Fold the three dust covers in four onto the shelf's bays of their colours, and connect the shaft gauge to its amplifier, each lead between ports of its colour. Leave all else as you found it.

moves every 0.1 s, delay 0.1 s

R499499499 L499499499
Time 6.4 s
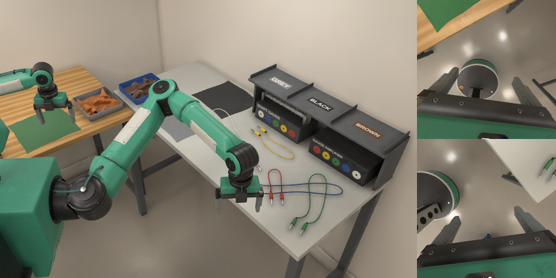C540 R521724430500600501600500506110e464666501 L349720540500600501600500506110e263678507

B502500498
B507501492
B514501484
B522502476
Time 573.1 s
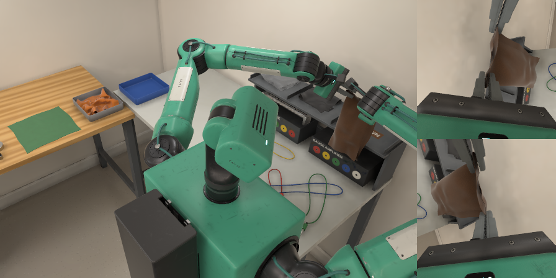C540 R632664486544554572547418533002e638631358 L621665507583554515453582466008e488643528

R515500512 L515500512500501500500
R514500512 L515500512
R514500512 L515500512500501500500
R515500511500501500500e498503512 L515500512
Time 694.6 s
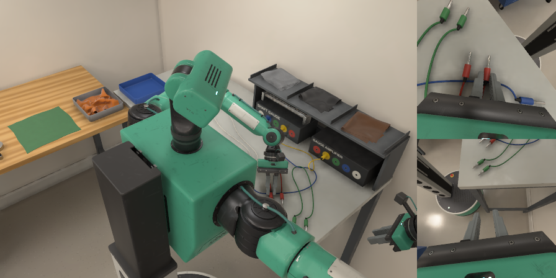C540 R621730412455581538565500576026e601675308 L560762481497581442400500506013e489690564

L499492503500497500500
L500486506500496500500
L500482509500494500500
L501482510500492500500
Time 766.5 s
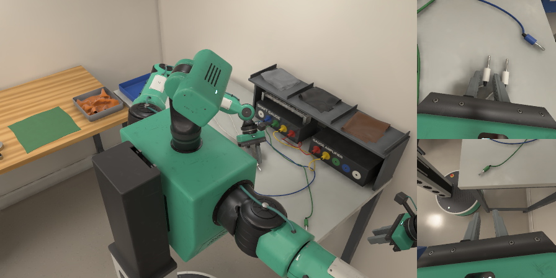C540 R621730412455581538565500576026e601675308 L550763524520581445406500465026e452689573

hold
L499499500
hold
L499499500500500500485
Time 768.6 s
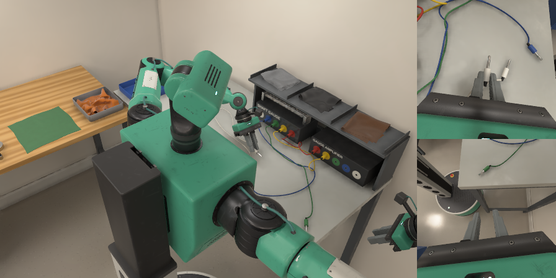C540 R621730412455581538565500576026e601675308 L548751533535581453420500440012e441682573

L497493519500483500500
L497493519500482500500
L496493519500482500500e486492498
L496492519500483500500e487492498
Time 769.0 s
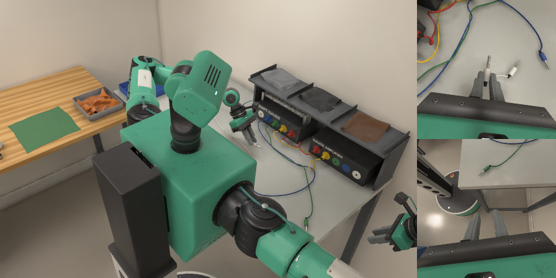C540 R621730412455581538565500576026e601675308 L547749541546581463438500422012e433680573

L496492519500483500500e488492498
L496493519501482500500
L497493520501482500500
L497495520500483500500
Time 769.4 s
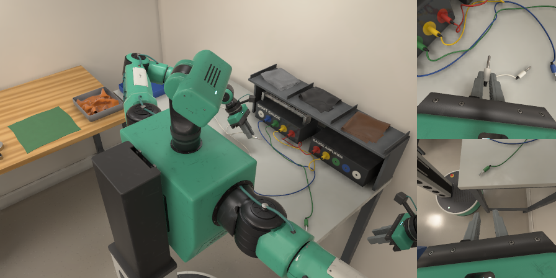C540 R621730412455581538565500576026e601675308 L546746550554581477460500408012e427677572

L498499520500483500500
L498501521500483500500
L499502522500482500500
L499502522501482500500
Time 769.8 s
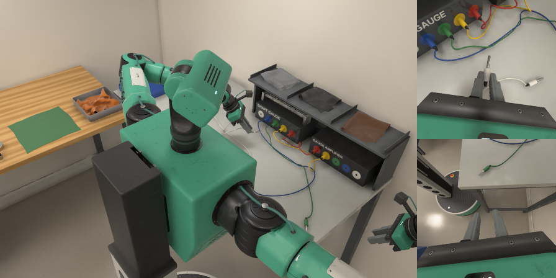C540 R621730412455581538565500576026e601675308 L545745559558581490484500401012e424676571

L499503521501482500500
L498502521500483500500
L498502522500483500500
L498502522500483500500
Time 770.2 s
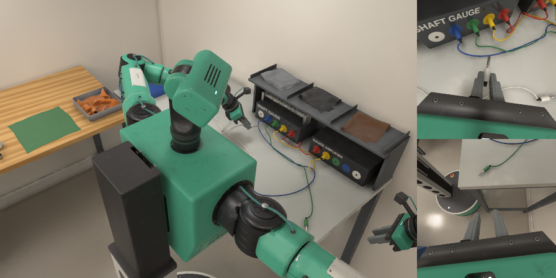C540 R621730412455581538565500576026e601675308 L545747568558581506510500401012e423677571

L498503521500482500500
L499503521501482500500e507501502
L500503521501483500500e508501502
Re501500502 L501504522501483499500e511501503
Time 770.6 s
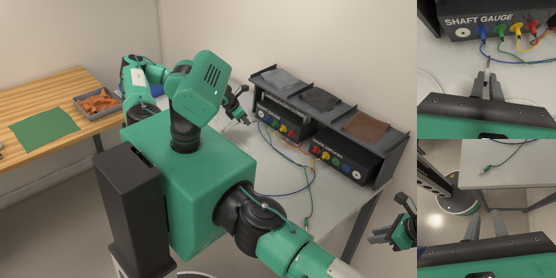C540 R621730412455581538565500576026e601675308 L545748577555581521535500406012e425678571

L503508522500483499500e515505503
L507510521500483499500
L509509519501486499500
L510508517501489500500
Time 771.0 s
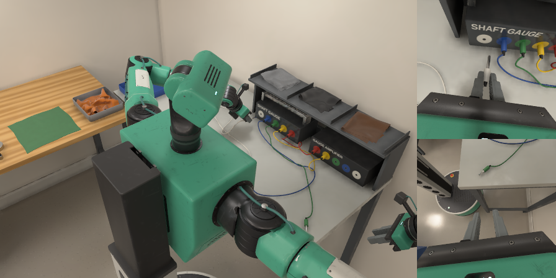C540 R621730412455581538565500576026e601675308 L547752587549580534557500418012e430680572

L509505513501493500500
L508502510
L506499506
L504498504
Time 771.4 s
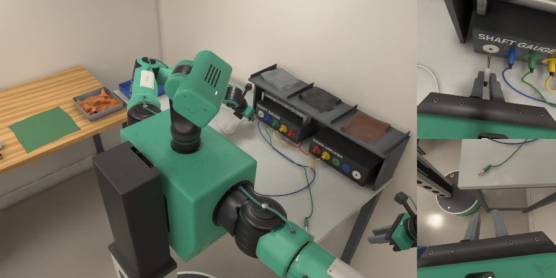C540 R621730412455581538565500576026e601675308 L551754592546580539563501423012e436682573

hold
hold
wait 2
L500500501
L502500502
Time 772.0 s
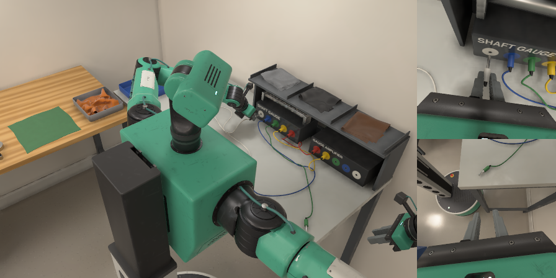C540 R621730412455581538565500576026e601675308 L552754593546580538563501423012e437682573

L503500502
L503499502
L502499502
L502499502
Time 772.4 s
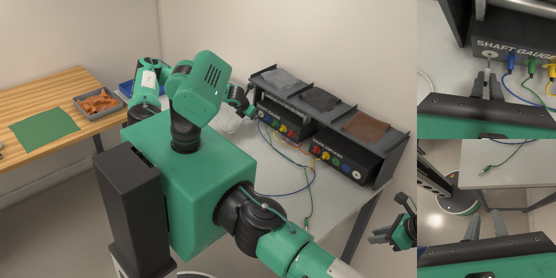C540 R621730412455581538565500576026e601675308 L553754594546580538563501423012e439682573

L502499502
L502499502
L502499502
L502499502
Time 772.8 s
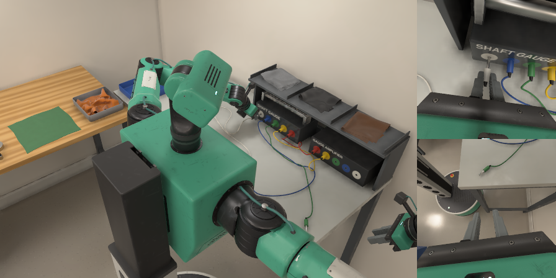C540 R621730412455581538565500576026e601675308 L554754595546580538563501423012e440682573

L501499502
L501499501
hold
L500499501
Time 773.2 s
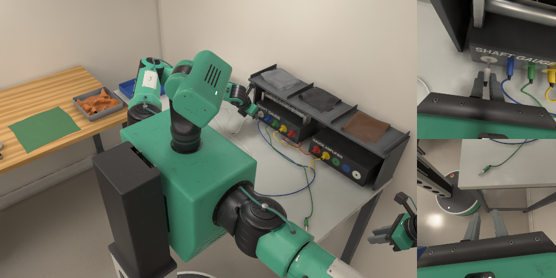C540 R621730412455581538565500576026e601675308 L555754595546580538563501422012e441682573

hold
hold
L501500501
L502500502
L502499502
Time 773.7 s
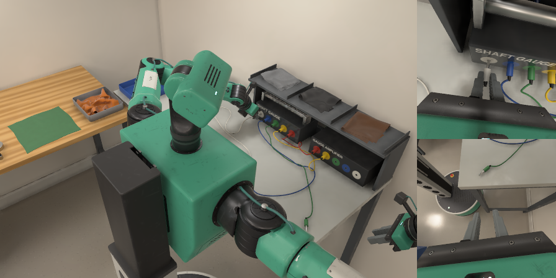C540 R621730412455581538565500576026e601675308 L556754596546580538563501423012e441682573

L503499503
L504499504e507496501
L503500504e507496501
L503500503e504501500
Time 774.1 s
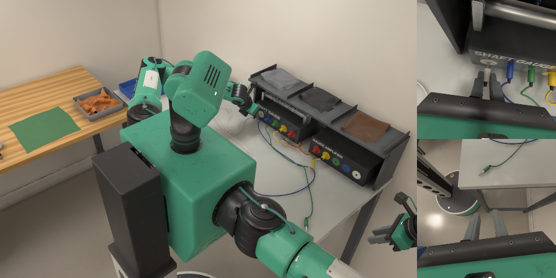C540 R621730412455581538565500576026e601675308 L557754597546580538563501423012e443682574

L503500503500500498500e503502500
L504501504501499498500e504502500
L505501505
hold
